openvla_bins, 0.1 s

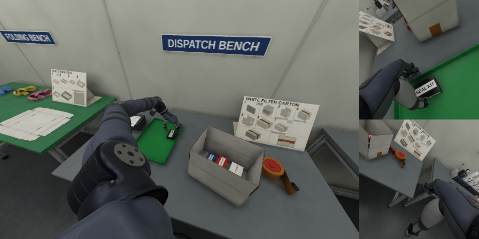R 489 357 17, 0 77 63, 39 -58 71, 96, tips 15 -12 123, 21 105 124, 4 106 125, -12 106 121, -28 104 102. L -59 75 846, -3 83 55, -96 -18 22, 58, tips 15 -10 124, 21 -84 125, 4 -84 125, -12 -84 122, -27 -82 111. Base. Head 53 39. Camera 1414, 0 -77 -63

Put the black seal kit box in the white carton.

128 128 128 128 128 128 255 128 128 128 128 128 128 128 128 128 128 128 128 128 128 128 128 135 134 128 128 128 138 128 124 128 128 131 128 128 129 128 128 128 128 128 129 128 128 128 128 128 128
